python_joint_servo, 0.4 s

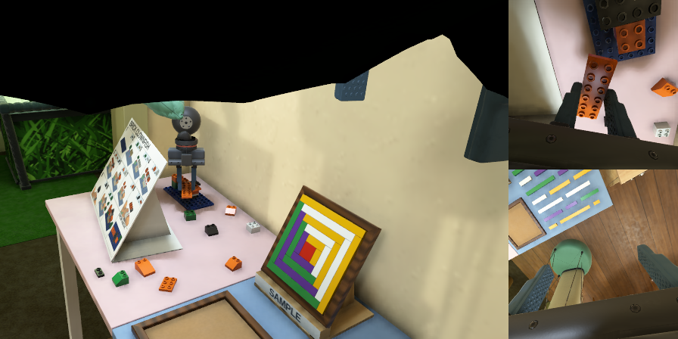R joints 65 71 -42 122 -84 115 -132, 599 -434 618, 0 0 -100, 0 -100 0, 110. L joints 80 66 -119 84 99 -50 92, 701 597 93, -2 -13 -99, 98 -21 1, 31. Torso joints 886. Base. Camera 423 -633 672, 35 86 -38, 93 -35 6
right.servo_j([1.130, 1.244, -0.725, 2.123, -1.466, 2.000, -2.300])
right.gripper.move(0.110)
left.servo_j([1.396, 1.146, -2.075, 1.468, 1.727, -0.880, 1.599])
left.gripper.move(0.031)
torso.move(0.886)
base.move(0.000, 0.000, 0.000)

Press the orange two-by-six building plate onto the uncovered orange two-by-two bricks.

left.servo_j([1.360, 1.187, -2.029, 1.301, 1.879, -0.878, 1.690])
left.gripper.move(0.021)
